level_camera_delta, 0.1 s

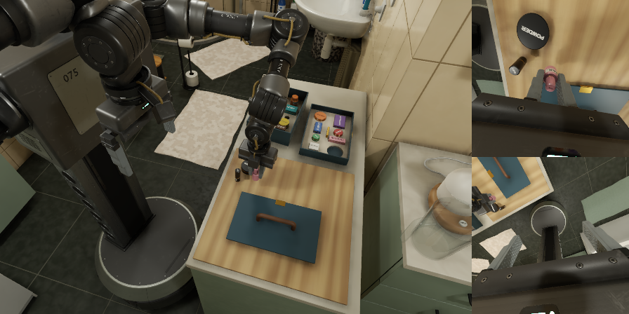R -157 408 368, 0 100 0, -50 0 -86, 110. L 70 790 596, 0 100 0, 92 0 -40, 24. Camera 868, 0 77 64, 100 0 0

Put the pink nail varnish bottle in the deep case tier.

R500500500 L499473500500500500476
